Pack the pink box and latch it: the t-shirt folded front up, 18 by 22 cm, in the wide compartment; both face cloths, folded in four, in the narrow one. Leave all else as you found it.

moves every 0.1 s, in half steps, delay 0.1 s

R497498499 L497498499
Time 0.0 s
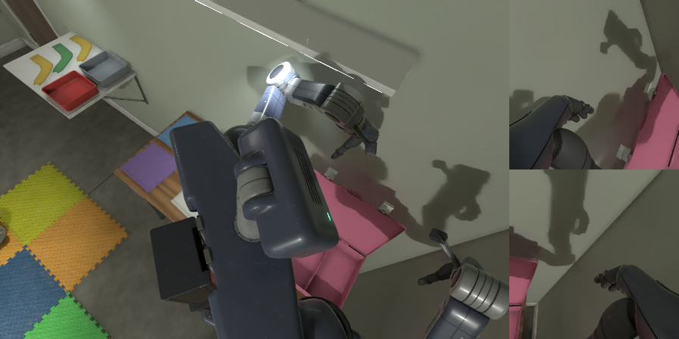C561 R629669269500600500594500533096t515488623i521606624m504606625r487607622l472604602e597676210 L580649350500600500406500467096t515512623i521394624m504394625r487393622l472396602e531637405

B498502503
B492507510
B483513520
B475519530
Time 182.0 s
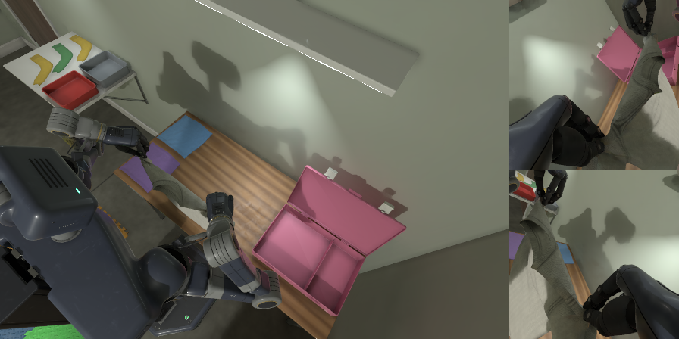C561 R480691319497597524486476596000t516540625i522551626m508549626r487547621l473549609e519715263 L414691369525597503404525486000t515461625i522449626m502452625r487453622l473451609e349714393

hold
L499498498
L499498496
hold
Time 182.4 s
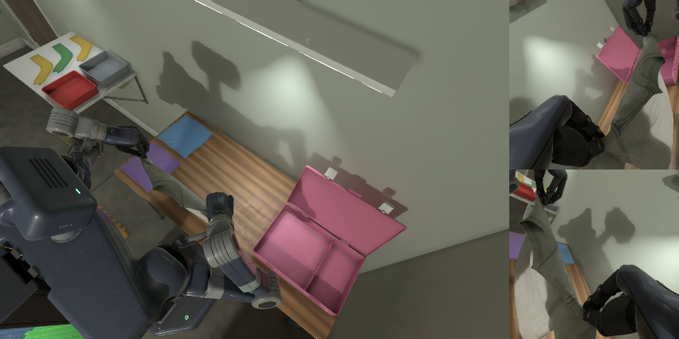C561 R480691319496597524486476596000t516540625i522550626m508549626r487547621l473549609e519715263 L414690369525597503404525486000t515461625i522449626m502452625r487453622l473451609e349714393

hold
L497498499
hold
hold
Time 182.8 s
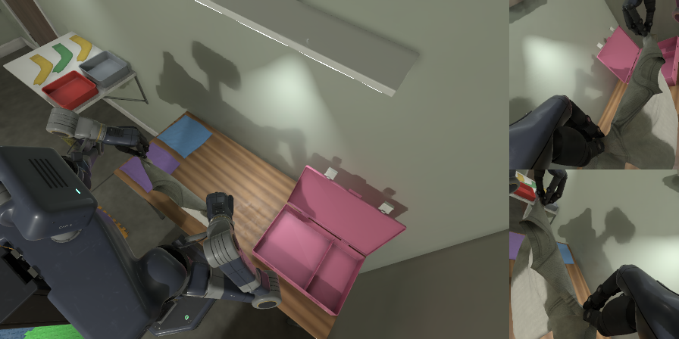C561 R480691319496597524486476596000t516540625i522550626m508549626r487547621l473549609e519715263 L414690369525597503404525486000t515461625i522449626m502452625r487453622l473451609e349714393

hold
hold
hold
hold
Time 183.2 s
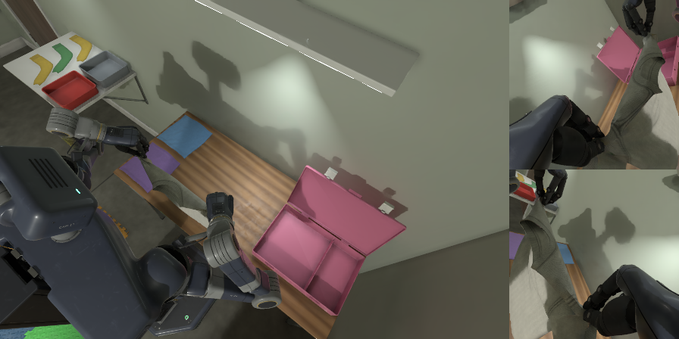C561 R480691319496597524486476596000t516540625i522550626m508549626r487547621l473549609e519715263 L414690369525597503404525486000t515461625i522449626m502452625r487453622l473451609e349714393

hold
hold
hold
hold
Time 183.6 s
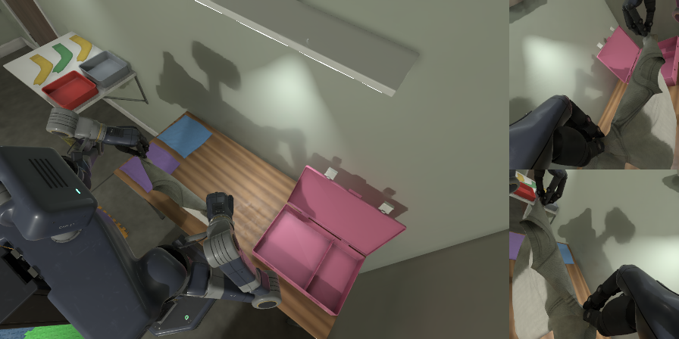C561 R480691319496597524486476596000t516540625i522550626m508549626r487547621l473549609e519715263 L414690369525597503404525486000t515461625i522449626m502452625r487453622l473451609e349714393

hold
hold
hold
hold
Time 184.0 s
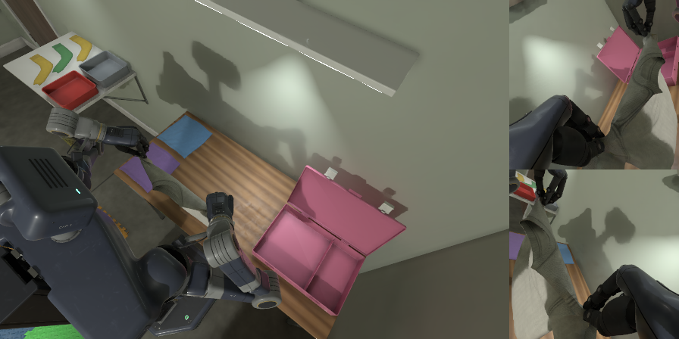C561 R480691319496597524486476596000t516540625i522550626m508549626r487547621l473549609e519715263 L414690369525597503404525486000t515461625i522449626m502452625r487453622l473451609e349714393

hold
hold
hold
hold
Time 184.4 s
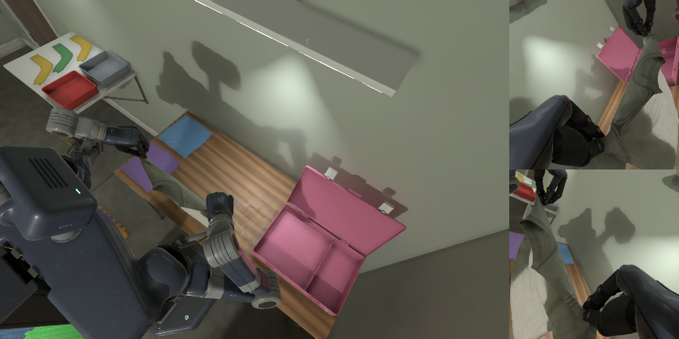C561 R480691319496597524486476596000t516540625i522550626m508549626r487547621l473549609e519715263 L414690369525597503404525486000t515461625i522449626m502452625r487453622l473451609e349714393

hold
hold
hold
hold
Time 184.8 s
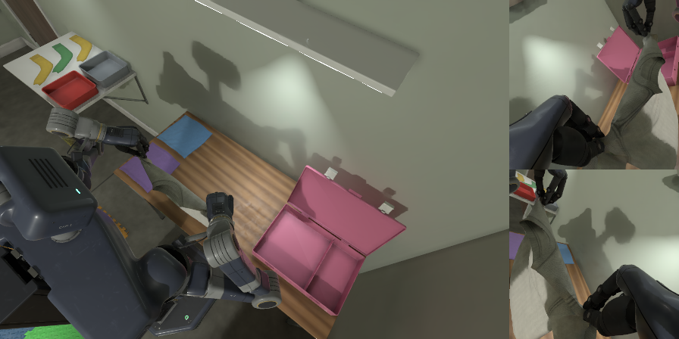C561 R480691319496597524486476596000t516540625i522550626m508549626r487547621l473549609e519715263 L414690369525597503404525486000t515461625i522449626m502452625r487453622l473451609e349714393

hold
hold
hold
hold
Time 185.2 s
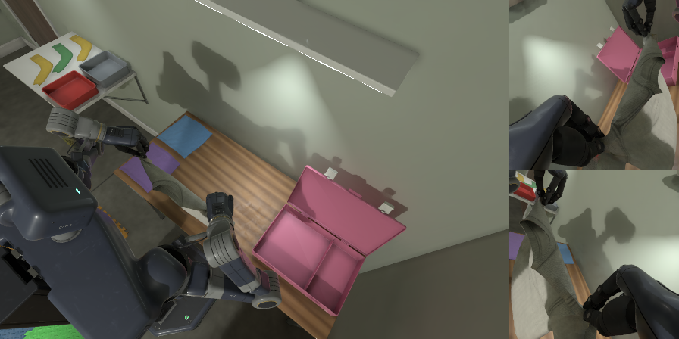C561 R480691319496597524486476596000t516540625i522550626m508549626r487547621l473549609e519715263 L414690369525597503404525486000t515461625i522449626m502452625r487453622l473451609e349714393

hold
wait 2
R497498497e501494491
R495496493 L496498495
R494496489e505488479 L492498490501500502500e480490499
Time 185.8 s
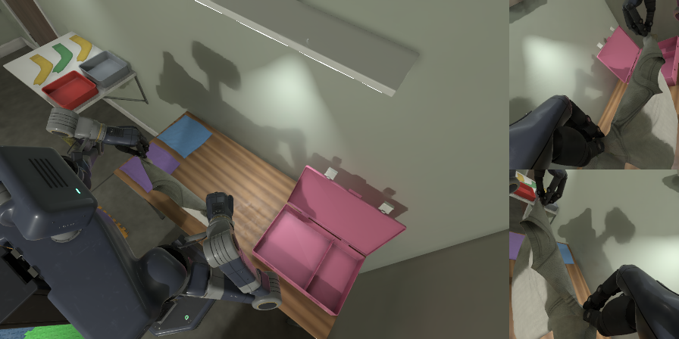C561 R479691319497597524486476596000t516540625i522550626m508549626r487547621l473549609e519714262 L414690369525597503404525486000t515461625i522449626m502452625r487453622l473451609e349714393

R489498483497500499500e506480464 L485498482e461478497
R482498475e506472453 L479498478499500503500e452474496
R479496471497500499500e502470448 L478496474499500504500e450470492
R482494473496500499500e499470449 L480496475e452470490
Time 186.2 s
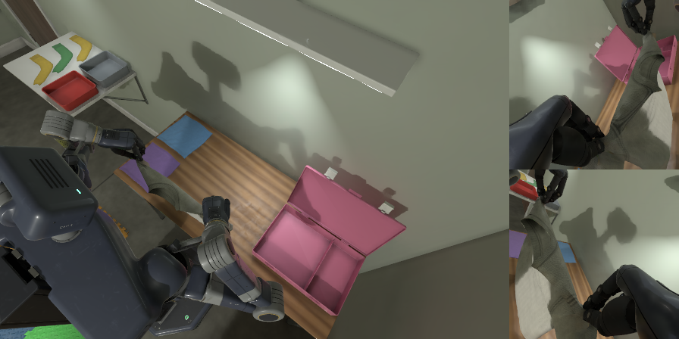C561 R477691315497597523486477596000t516540625i522551626m508549626r487547621l473549609e521710255 L411690365523597503404523486000t515461625i522449626m502452625r487453622l473451609e342710393

R488496479e498478460 L485498482499500503500e462480488
R493500488e498490471 L490500491e471488491
R499502498e496496478 L497500499e479494490
R504504505e493498481 L502504506e483500489
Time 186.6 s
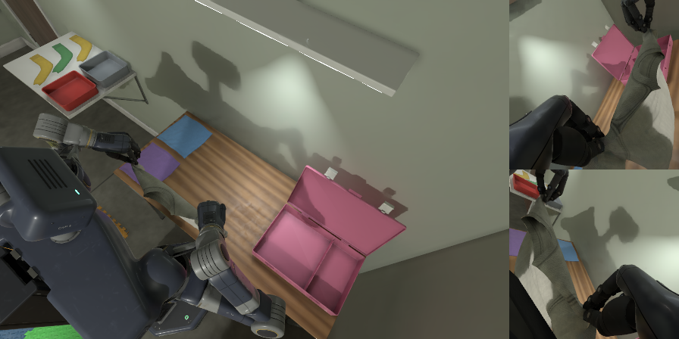C561 R475690312498598521486479597000t516540625i522551626m508549626r487547621l473549609e520705246 L408690362521598503403521486000t515461625i522449626m502452625r487453622l473451609e333705391

R509510512500504500500e491504482 L509510512500496500500e481504483
R513518519500506500500 L512518517500494500500e477508478
R518526525500506500500 L517526524500494500500e479514478
R522532530500508500500 L521532529500492500500
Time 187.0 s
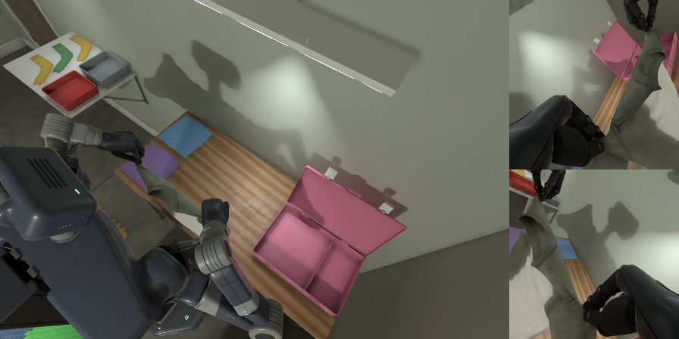C561 R477693315498598520489480597000t516540625i522551626m508549626r487547621l473549609e519706243 L410693365521598503404521483000t515461625i522449626m502452625r487453622l473451609e329705387

R524536532500510500500 L524536532500490500500
R524538532497510499500e485530505 L524538532501490502500
R522538530497510499500 L522540530501490504500
R521538529497512499500 L521540529501490504500
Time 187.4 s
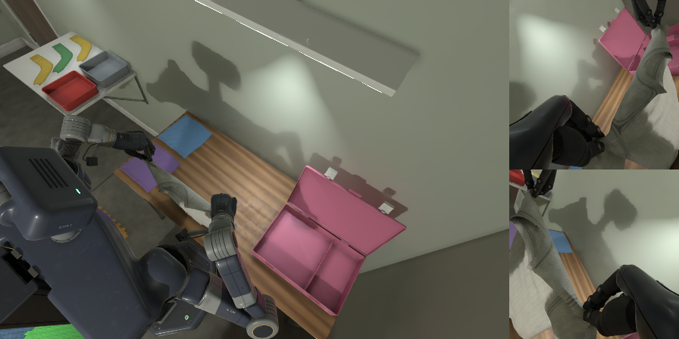C561 R483702323499598519496481598000t516540625i522551626m508549626r487547621l473549609e516713245 L416701373519598504405519476000t515461625i522449626m502452625r487453622l473451609e330711384

R523540528497512499500 L524540530501490502500e510528486
R524542530497510499500 L524540532501490502500
R524540532499508498500 L522540532501490502500
R524540532499508498500 L522540532501490502500
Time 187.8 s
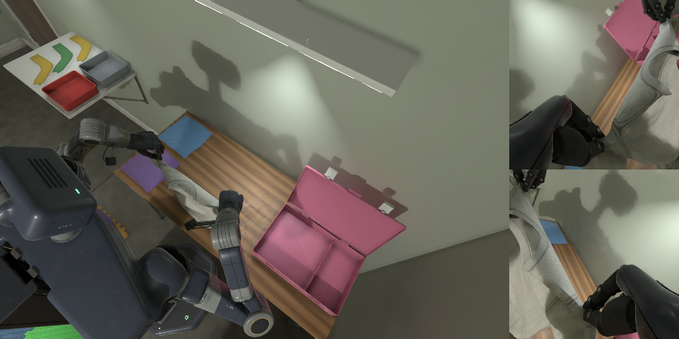C561 R488711330500599516503484599000t516540625i522551626m508549626r487547621l473549609e512720247 L421711380516599505406517469000t515461625i522449626m502452625r487453622l473451609e332717382

R522538530497508499500 L524538530501492502500
R521536529497508499500 L522536526501492502500
R519530523500508500500 L519530523501494502500
R515522518500506500500 L513524519500494500500
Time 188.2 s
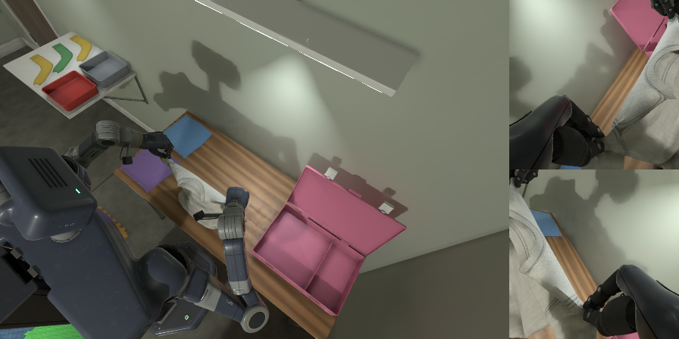C561 R493720337501599514509486599000t516540625i522551626m508549626r487547621l473549609e508725249 L426719387514599505408515463000t515461625i522449626m502452625r487453622l473451609e335723379

R509514512499504498500e501500502 L509514512
R502508506 L505508507500498500500
R501502502500502500500
hold
